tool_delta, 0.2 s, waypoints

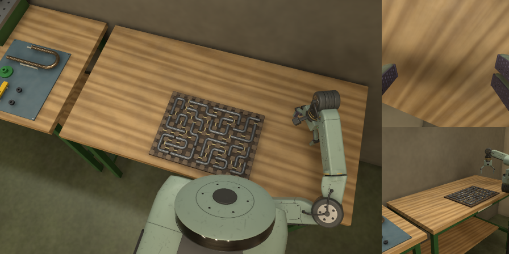R 420 1201 495, 0 100 0, -28 0 96, 120. Base. Camera 1332, -3 92 39, 100 3 0

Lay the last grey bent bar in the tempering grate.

done
